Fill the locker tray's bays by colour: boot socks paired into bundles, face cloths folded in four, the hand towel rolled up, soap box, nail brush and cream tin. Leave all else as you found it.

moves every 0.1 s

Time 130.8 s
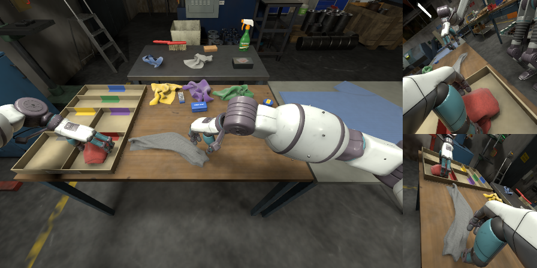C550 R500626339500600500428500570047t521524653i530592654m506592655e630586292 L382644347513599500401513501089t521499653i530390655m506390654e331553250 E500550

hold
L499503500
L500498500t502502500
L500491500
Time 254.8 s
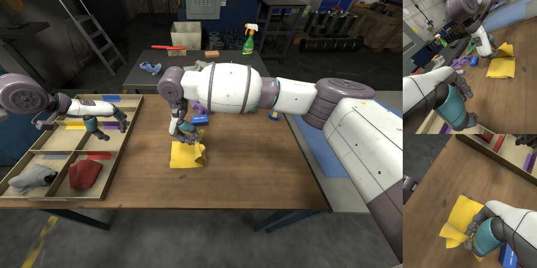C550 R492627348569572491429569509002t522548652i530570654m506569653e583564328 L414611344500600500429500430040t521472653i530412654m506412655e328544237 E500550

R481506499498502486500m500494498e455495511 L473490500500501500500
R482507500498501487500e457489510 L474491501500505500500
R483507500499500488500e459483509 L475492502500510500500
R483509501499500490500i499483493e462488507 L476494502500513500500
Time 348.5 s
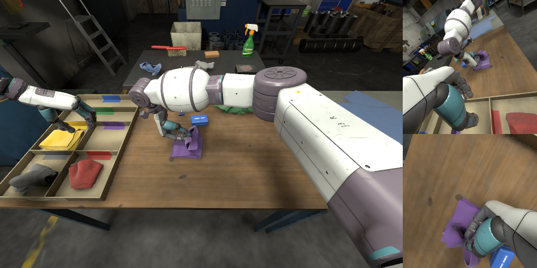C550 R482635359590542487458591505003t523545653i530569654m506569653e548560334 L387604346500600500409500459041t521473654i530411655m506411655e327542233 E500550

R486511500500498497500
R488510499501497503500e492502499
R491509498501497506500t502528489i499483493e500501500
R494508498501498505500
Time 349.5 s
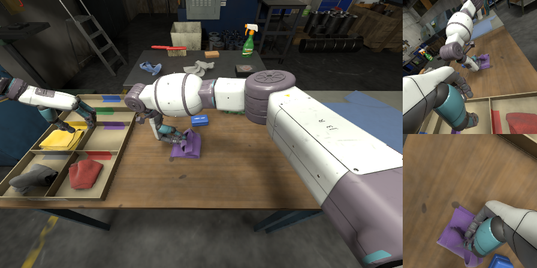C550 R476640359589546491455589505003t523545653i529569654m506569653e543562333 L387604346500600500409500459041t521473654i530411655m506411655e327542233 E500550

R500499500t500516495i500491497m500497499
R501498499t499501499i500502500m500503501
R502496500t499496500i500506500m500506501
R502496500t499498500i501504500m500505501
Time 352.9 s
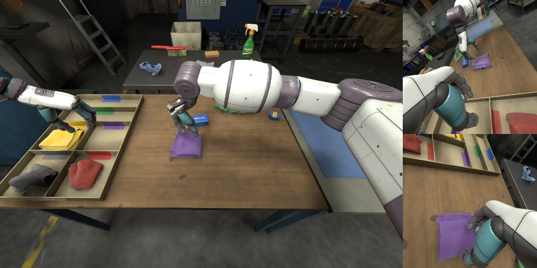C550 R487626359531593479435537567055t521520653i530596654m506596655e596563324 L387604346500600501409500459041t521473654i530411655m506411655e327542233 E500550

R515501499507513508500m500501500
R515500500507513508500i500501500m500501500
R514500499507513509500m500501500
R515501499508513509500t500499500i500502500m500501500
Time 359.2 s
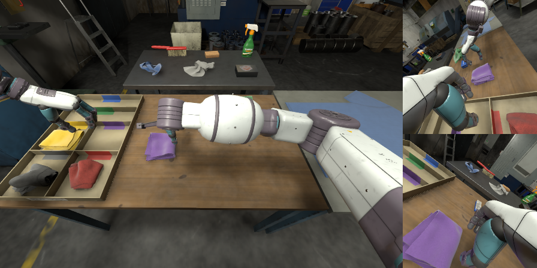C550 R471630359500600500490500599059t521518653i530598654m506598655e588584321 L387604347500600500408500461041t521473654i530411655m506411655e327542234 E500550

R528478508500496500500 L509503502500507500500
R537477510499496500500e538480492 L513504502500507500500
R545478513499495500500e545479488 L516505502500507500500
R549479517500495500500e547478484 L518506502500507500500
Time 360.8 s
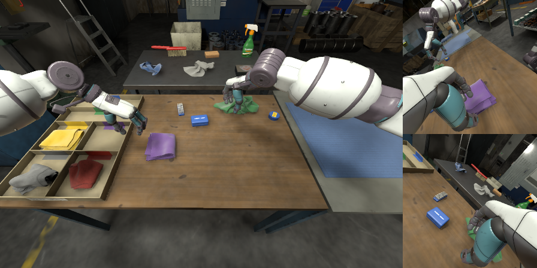C550 R536612387500600500465500594050t521524653i530594654m506595654e638563295 L430617352499600499400499493043t521473654i530410655m506410655e337556263 E500550

R538496520500496500500t500502500i500497500 L546517506500504499500t500501500e517512531
R537498521500496500500t500502500m500499500 L550516506501504500500e519513533
R535500522500496500500t500505500i500496500m500497500 L552516505501504500500e522516533
R528501519500497500500t500499500i500501500m500499500 L545513505501504500500e520514529
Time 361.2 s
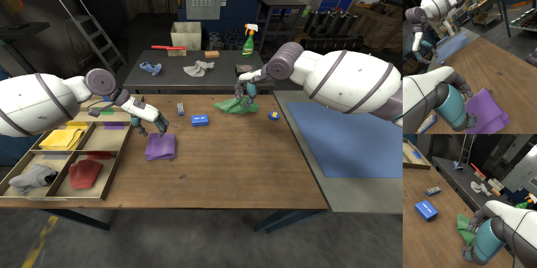C550 R550611395501600500460501592040t522529653i530589654m506591654e643560291 L450624354499600500400499499043t521474654i530410655m506410655e345562277 E500550

R521498515501498500500i500500501m500498500 L533509504e516510521
R510501507i500501500 L517506502500501499500e509506511
R503498503
R499499500500500500500
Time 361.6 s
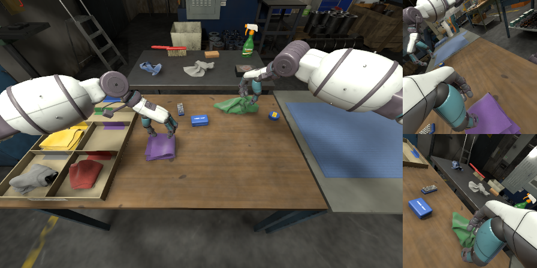C550 R554611398500600500459500591044t521526653i530590654m506590654e643559290 L456626355500600499400500501043t521474654i530410655m506410655e349564283 E500550

L500500499
hold
hold
hold
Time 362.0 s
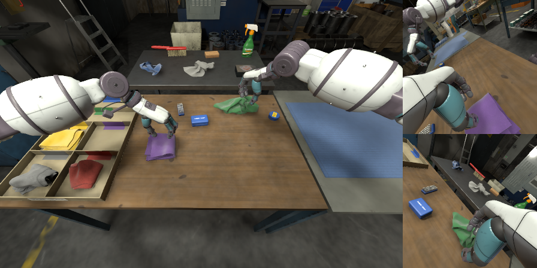C550 R554611398500600500459500591044t521526653i530590654m506590654e643559290 L457626355500600500400500501043t521474654i530410655m506410655e349565282 E500550

L503506501500498500500i500499500m500499500
L507512503500495500500t500501500
L512518504500492500500
L513519505501490500500
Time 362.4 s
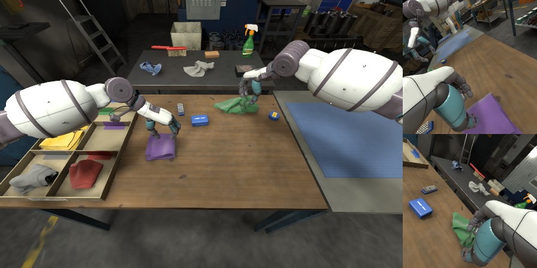C550 R554611398500600500459500591044t521526653i530590654m506590654e643559290 L460631356500600499400500493045t521475654i530409655m506409655e350566283 E500550

L510521503501492501500
R500500499 L505522502501494500500
L502521500500497500500
L501519499
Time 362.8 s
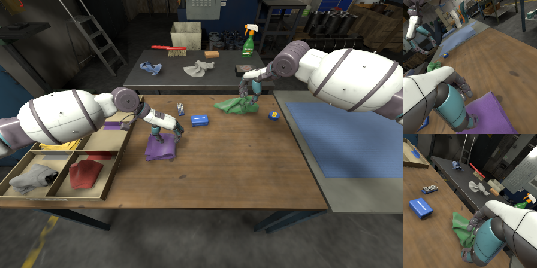C550 R554611398500600500459500591044t521526653i530590654m506590654e644559290 L462639357500600499401500486045t521475654i530409655m506409655e352570284 E500550

L501516499e501503501
L501515500
L500511501
L500507500
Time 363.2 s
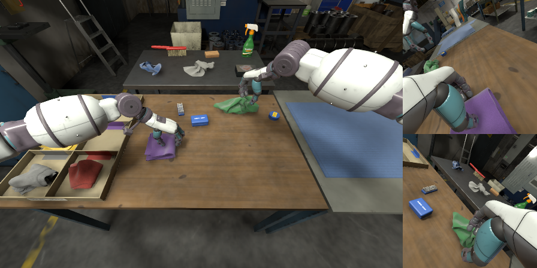C550 R554611398500600500459500591044t521526653i530590654m506590654e643559290 L462644356500600499401500486045t521475654i530409655m506409655e352572284 E500550

L499503500
hold
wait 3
L500502500
L500503500t500501499
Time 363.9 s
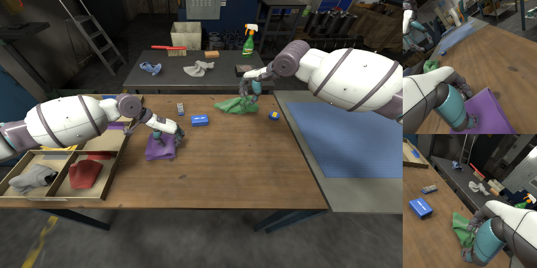C550 R554611398500600500459500591044t521526653i530590654m506590654e643559290 L462645356499600500401499486045t521475653i530409655m506409655e352572284 E500550

hold
L499503500
hold
hold
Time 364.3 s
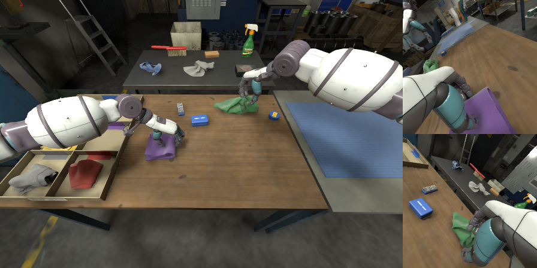C550 R554611398500600500459500591044t521526653i530590654m506590654e643559290 L462646357499600500401499486045t521475653i530409655m506409655e352572284 E500550

L500503500t500501501
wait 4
L500504500
hold
Lt500498500i500502500m500502500
L499503500t501494499i500504499m500503499
Lt501487498i500509499m500505499
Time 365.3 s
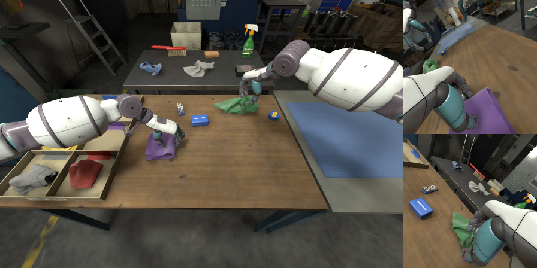C550 R554611398500600500459500591044t521526653i530590654m506590654e643559290 L462646357499600500401499486043t521474653i530411654m506411655e353572284 E500550

Lt502482497i500511498m500506498
Lt502476495i499514497m500508498
L501503500i499511497m500507498
Lt501484496i500510498m500507499
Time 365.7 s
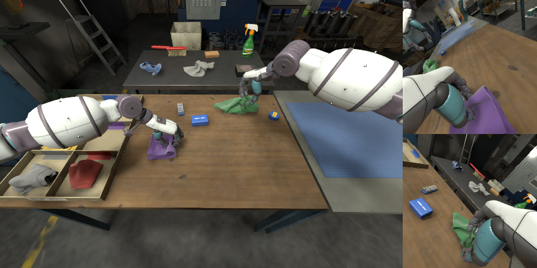C550 R554611398500600500459500591044t521526653i530590654m506590654e644559290 L462646357499600500401499486014t522455650i529423652m506418653e353572284 E500550

L500503500t501490497m500506499
Lt501494499i500506499m500505500
L499504500t500498500i500503500
Li500504500
Lt500498500
Lt501491498i500508498m500505499
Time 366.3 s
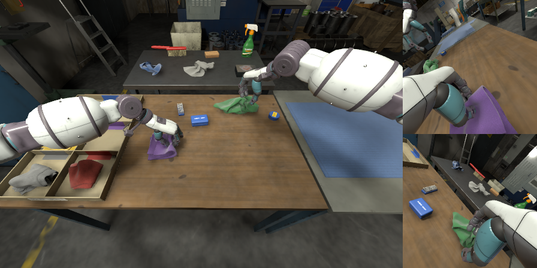C550 R554611398500600500459500591044t521526653i530590654m506590654e643559290 L462646357500600500401500486011t522455651i530424654m506422653e353572284 E500550

Lt501488497i500510497m500506499
Lt501483494i499514495m500508498
Lt502481493i499515495m501508497
Lm501508497
Lt502481493i500515495
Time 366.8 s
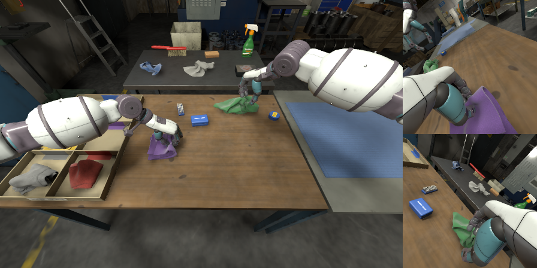C550 R554611398500600500459500591044t521526653i530590654m506590654e643559290 L462646357500600500401500486007t523453651i529426654m506425654e353572284 E500550

Lm500508497
Lt502480493i500516495m500508497
hold
Li500516494m500509497
L500504499t502479492i500517494
hold
Lm501509496
L499504500
Lt502478492
L500500500
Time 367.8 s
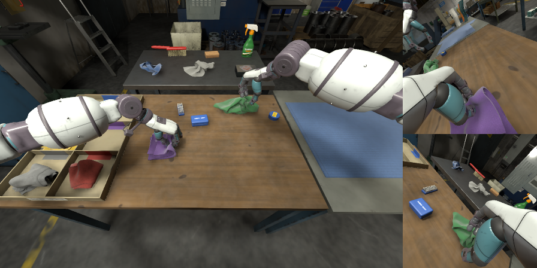C550 R554611398500600500459500591044t521526653i530590654m506590654e643559290 L462646357500600500401500486006t523453651i531427654m507426654e353572284 E500550

L499500500
L497499500i498517494
L495495500m500510496
L494488500
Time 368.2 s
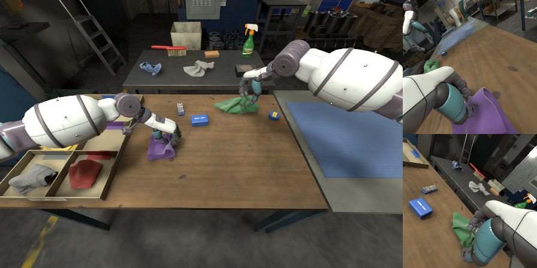C550 R554611398500600500459500591044t521526653i530590654m506590654e643559290 L461644356500600500401500486006t522453651i529427654m506427654e352572283 E500550

L494484500t502478491i500518493
L494483500
L494483499
L493482499
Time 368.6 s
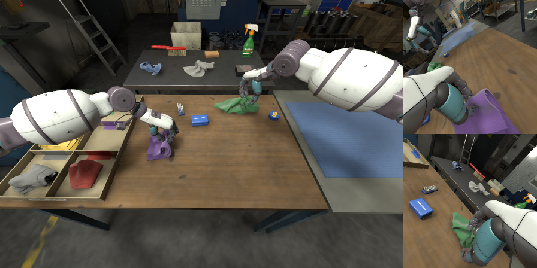C550 R554611398500600500459500591044t521526653i530590654m506590654e644559290 L459637356500600500401500486005t522453651i530427654m506428654e350569282 E500550

L492481499
L490481500
L489480500e493488494
L488479500e492487494
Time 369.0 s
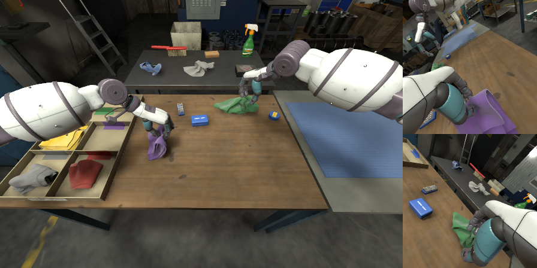C550 R554611398500600500459500591044t521526653i530590654m506590654e644559290 L455629356500600500401500486005t522453651i530427654m506428654e348566280 E500550

L488478499
L487480498
L485479499500499500500
L482481499500498500500
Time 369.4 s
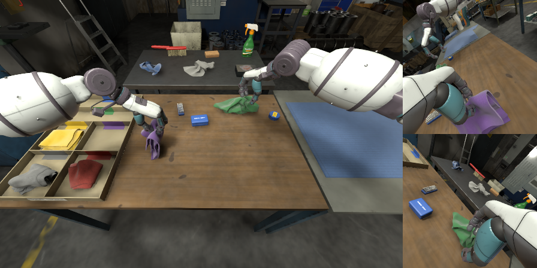C550 R554610397500600500459500591044t521526653i530590654m506590654e644559290 L449620356500600500401500485005t522453651i530427654m506428654e344561276 E500550

L480480499500493500500
L479479499500489500500
L477480497500486500500
L475480496500485500500
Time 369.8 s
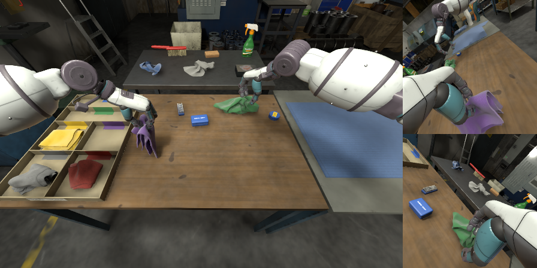C550 R554610397500600500459500591044t521526653i530590654m506590654e644559290 L440612355500600500405500470005t521453651i530427654m506428654e339556269 E500550

L472481496500485500500t503477491
L470482496500486500500e486483472
L469487496500486500500e487484471
L469490496500485500500e488486470
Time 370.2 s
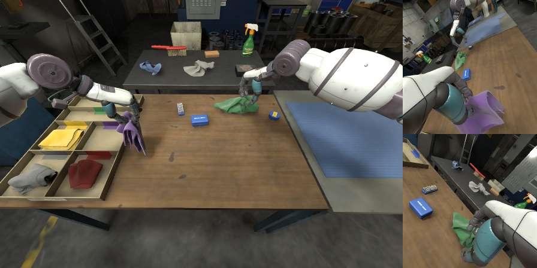C550 R554610397500600500459500591044t521526653i530590654m506590654e644559290 L428605353500600500413500451005t521453651i530427654m506428654e333550257 E500550

L471495496500484500500
L472498496500484500500
L474500497500483500500
L473500497500482500500
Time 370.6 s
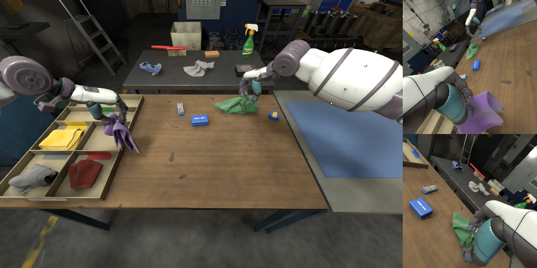C550 R554611398500600500459500591044t521526653i530590654m506590654e644559290 L417605352500600500427500432005t520453651i530428654m506428654e330546246 E500550

L473500497500482500500m500509496
L472500497500482500500
L471500497500482501500
L471501497500482501500
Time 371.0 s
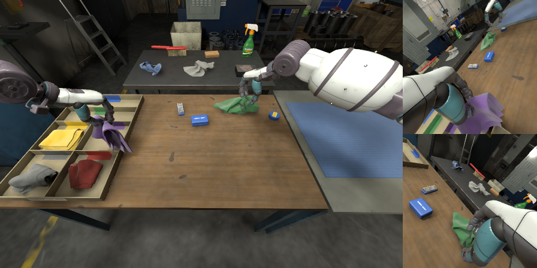C550 R554611398500600500459500591044t521526653i530590654m506590654e644559290 L405605351500600500446499416005t519453651i530428654m506427654e328543237 E500550

L471500497500482500500
L473500497501482500500
L474500497501482501500
L476502497500482501500
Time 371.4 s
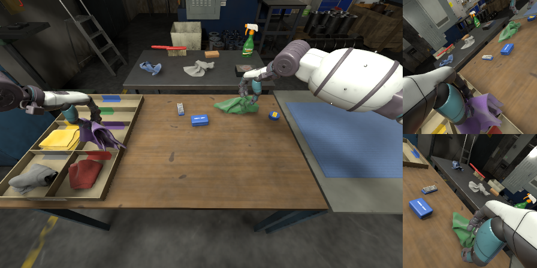C550 R554611398500600500459500591044t521526653i530590654m506590654e644559290 L394605350500600500469500405005t518453651i530429654m506427654e326540229 E500550

L477503498500482500500
L478503499500483500500
L480504499500486501500
L483507498500490501500
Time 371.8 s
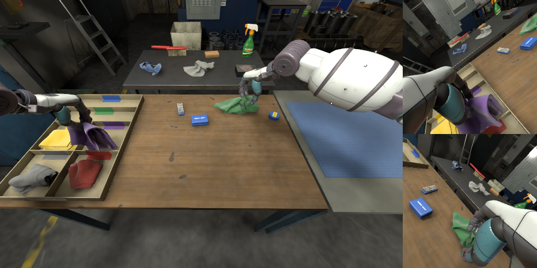C550 R554611398500600500459500591044t521526653i530590654m506590654e644559290 L386606349500600500490500400005t517453651i530429654m506427654e326538224 E500550

L485514498500493500500
L486519499500494500500
L489519500500496500500
L493514500500497501500
